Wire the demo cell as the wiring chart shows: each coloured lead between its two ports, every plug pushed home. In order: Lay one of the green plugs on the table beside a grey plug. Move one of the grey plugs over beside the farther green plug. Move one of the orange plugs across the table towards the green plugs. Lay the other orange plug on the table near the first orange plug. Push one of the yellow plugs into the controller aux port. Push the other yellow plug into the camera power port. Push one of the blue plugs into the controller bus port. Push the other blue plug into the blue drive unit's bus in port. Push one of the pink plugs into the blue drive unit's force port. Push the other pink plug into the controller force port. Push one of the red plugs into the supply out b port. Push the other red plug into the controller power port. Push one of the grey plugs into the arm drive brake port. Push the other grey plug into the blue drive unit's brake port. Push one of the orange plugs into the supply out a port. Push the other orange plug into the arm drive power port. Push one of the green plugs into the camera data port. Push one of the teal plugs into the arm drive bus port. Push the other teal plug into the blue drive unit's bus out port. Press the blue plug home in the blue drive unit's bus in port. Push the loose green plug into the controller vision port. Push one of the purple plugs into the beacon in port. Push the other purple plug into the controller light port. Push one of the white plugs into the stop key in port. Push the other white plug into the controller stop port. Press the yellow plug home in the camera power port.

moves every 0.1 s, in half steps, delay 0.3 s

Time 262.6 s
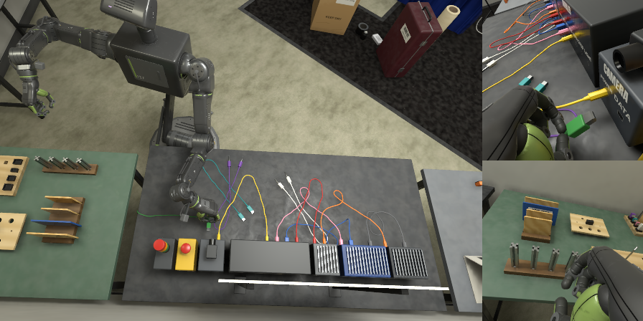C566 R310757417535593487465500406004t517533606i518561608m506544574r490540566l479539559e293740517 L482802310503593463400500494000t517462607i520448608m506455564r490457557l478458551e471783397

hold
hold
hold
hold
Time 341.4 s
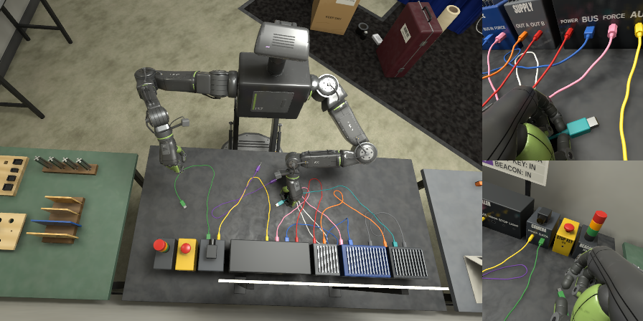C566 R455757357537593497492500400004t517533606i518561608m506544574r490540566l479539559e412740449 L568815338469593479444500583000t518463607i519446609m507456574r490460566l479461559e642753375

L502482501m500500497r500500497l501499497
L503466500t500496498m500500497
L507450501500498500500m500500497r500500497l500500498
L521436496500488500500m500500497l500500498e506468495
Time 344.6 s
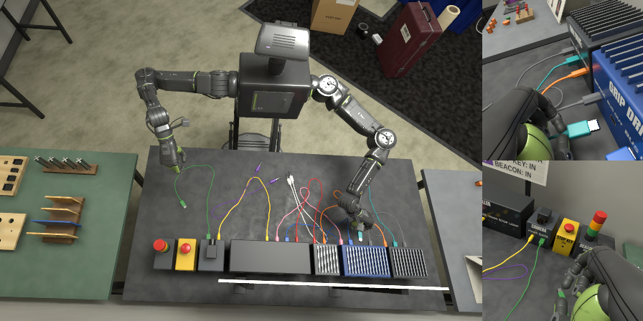C566 R456757357537593497492500400004t517533606i518561608m506544574r490540566l479539559e412740449 L647802303502593462400500495000t516463606i519447608m507455563r490457556l478459551e657741384

L501504486511490511500
L501502486508494506500
L499498484
L501498486
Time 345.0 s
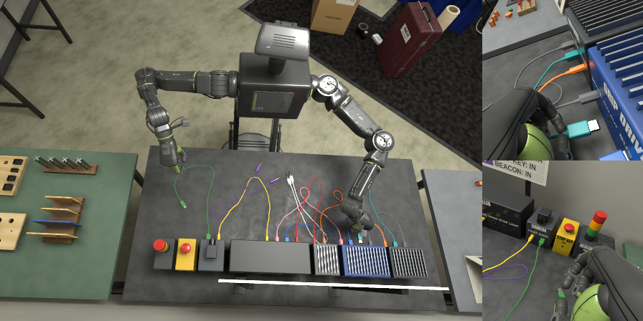C566 R456757357537593497492500400004t517533606i518561608m506544574r490540566l479539559e412740449 L647804301499595469401495489000t516463606i519447608m507455564r490457557l478459551e654742380

L499496484
L500498490
Lt502495498i501505497
Lt502494497i501506496r500500499
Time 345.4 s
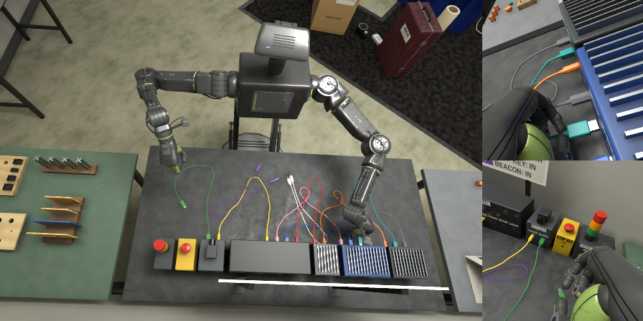C566 R456757357537593497492500400004t517533606i518561608m506544574r490540566l479539559e412740449 L647804297497596472401493486000t516463606i519447608m507455564r490457557l478459551e650742377

Lt502493497i501507496m500500499
L500498497t502492496i501508495
L497496490497500500500
L497496485496500499500
L497496485493500499500
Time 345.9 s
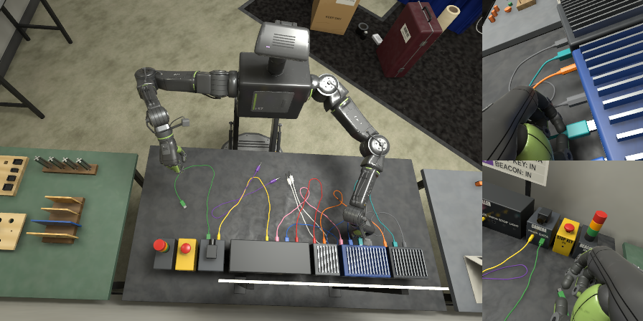C566 R456757357537593497492500400004t517533606i518561608m506544574r490540566l479539559e412740449 L647804296497596472401493486000t516463606i519447608m507455563r490457556l478459551e649742376

L497498485489500501500i502507496
hold
L497496488t503493497
L497496488497502500500i500507496
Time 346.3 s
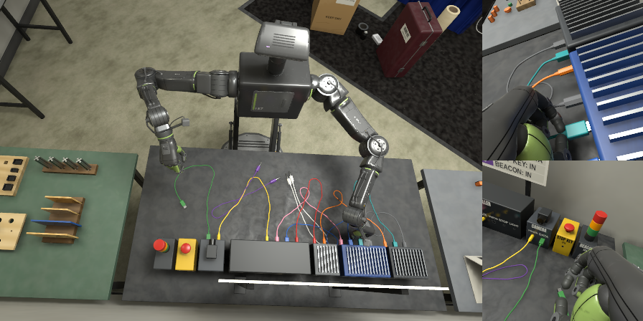C566 R456757358537593497492500400004t517533606i518561608m506544574r490540566l479539559e412740449 L647804295498595470401493486000t515462606i519447608m507455563r490457556l478459551e648743376

hold
hold
L498498499t503494497
L501500506t503497498i500504498m500501503r500501502l500501501
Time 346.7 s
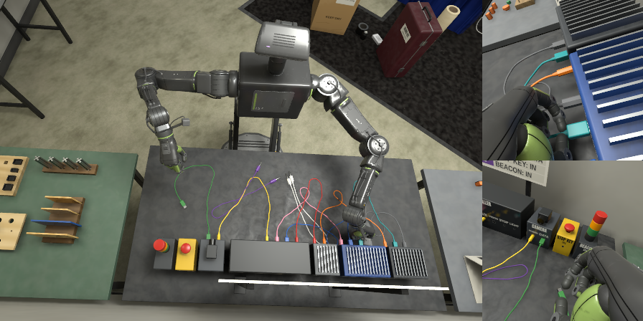C566 R456757358537593497492500400004t517533606i518561608m506544574r490540566l479539559e412740449 L647804294497594467401492486000t516462606i521447608m507455563r490457556l478459551e648743376

L502500507t502502499i499497499m499501506r500501503l501502505
L501498508t502505500i499493500m499502508r500502508
L501484516i499492500m500501508r500502507l500501504e512486507
L500466523t500504501m500500505
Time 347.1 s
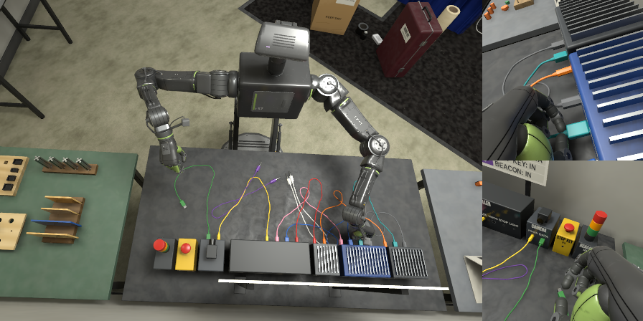C566 R456757357537593497492500400004t517533606i518561608m506544574r490540566l479539559e412740449 L647804294497594466401492486000t516462606i520447608m507455563r490457556l478459551e649743377

L490446535499504494500r500501503l500500502
L476440544497508490500m500499502r500500502
L455462536496508489500l501500502
L442494523496506489500i500501500m500500501
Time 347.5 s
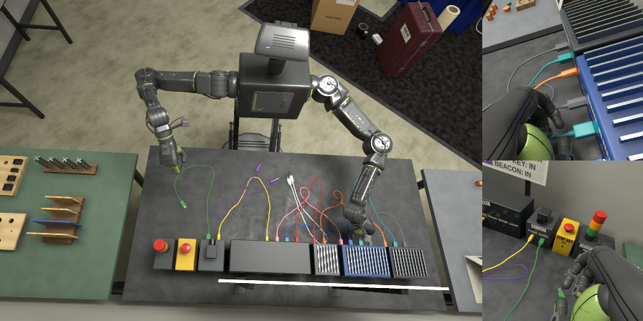C566 R456757357537593497492500400004t517533606i518561608m506544574r490540566l479539559e412740449 L647801296497594466401492487004t518467606i518439608m506457573r490460564l478461556e652741378

L459506511498504493500l500500502
hold
Lt500499500l500500501
hold
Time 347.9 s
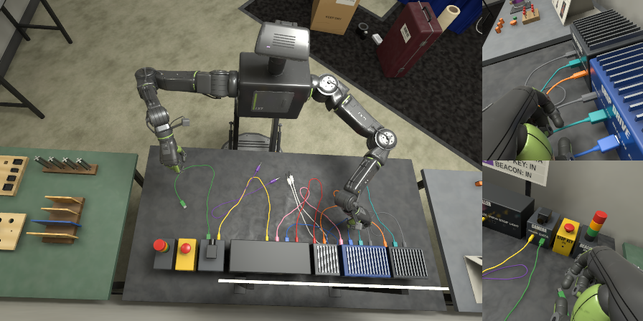C566 R456757358537593497492500400004t517533606i518561608m506544574r490540566l479539559e412740449 L638793304502593463400499492006t517468607i518438608m506456574r490460566l479461558e654739380

hold
hold
L499508484
L497518468
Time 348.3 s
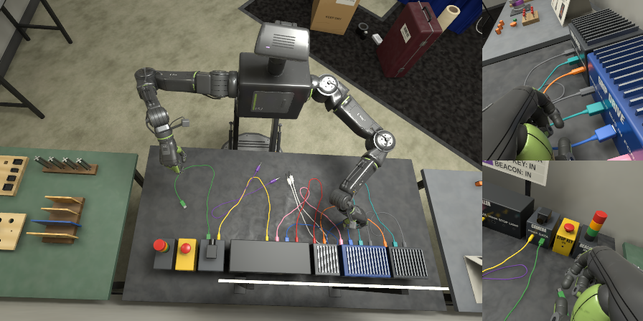C566 R456757357537593497492500400004t517533606i518561608m506544574r490540566l479539559e412740449 L636794304503593463400500492005t517467607i518439608m506457574r490460566l478461560e654739380

L497530462e470506474
L497538465e468510475
L498536476
L501530493
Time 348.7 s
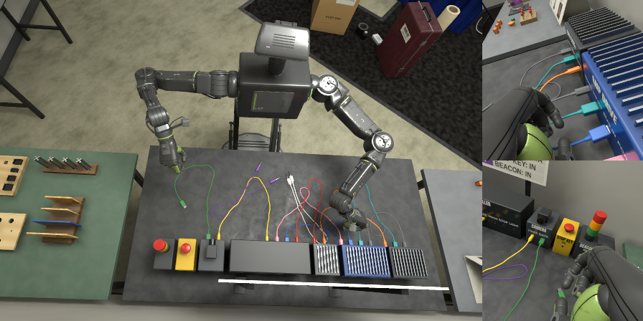C566 R456757357537593497492500400004t517533606i518561608m506544574r490540566l479539559e412740449 L636796300503593463400500493004t517467607i518439608m506457574r490460566l479461560e651741378

L502516501
L500506503
Lt500501500
hold
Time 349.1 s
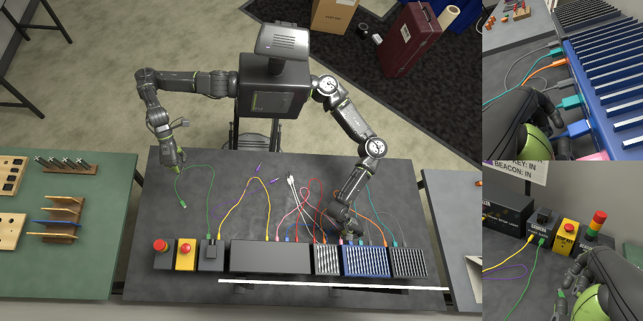C566 R456757357537593497492500400004t517533606i518561608m506544574r490540566l479539559e412740449 L635804295503593463400500492004t517467606i518439608m506457574r490460566l479461560e646743374

Lt500497500i500505500
Lt500497501
Lt500497501i501505500
Lt500503501i501505500
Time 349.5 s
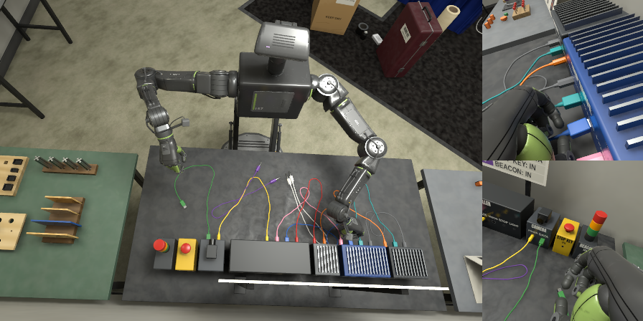C566 R456757357537593497492500400004t517533606i518561608m506544574r490540566l479539559e412740449 L636804295502593463400500492003t518466606i518439608m506457574r490460566l479461560e646743374

Lt500504500i501505500
Lt500501499i500502498
Lt501495498i501505497m500500497r500500497l500500498
Lt501491496i501508495l501500497
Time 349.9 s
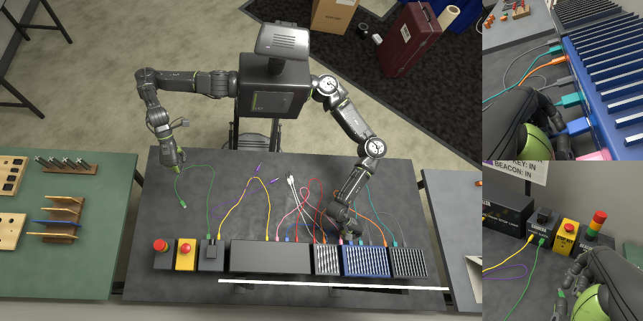C566 R456757357537593497492500400004t517533606i518561608m506544574r490540566l479539559e412740449 L635805295503593463400500493000t518463606i519445608m506457574r490460566l479461560e646744374

Lt501491496m500500497r500500497
Lm500500497r500500497l501499497
Lt501492496i502508495m500500497r500500497
Lm500500497r500500497l500500498
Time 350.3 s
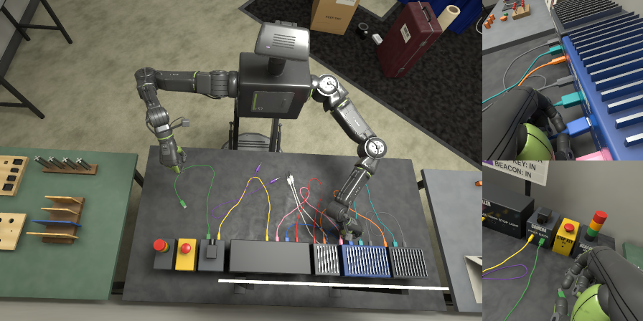C566 R456757357537593497492500400004t517533606i518561608m506544574r490540566l479539559e412740449 L635805295503593463400500493000t518462605i519447607m506457572r490460564l479461557e646744374

Lm500500497r500500497l500500498
Lt500492496m500500497l500500498
Li498508495m500500497r500499497l500499498
L500494497t500493497i498507496m500500497l500499498
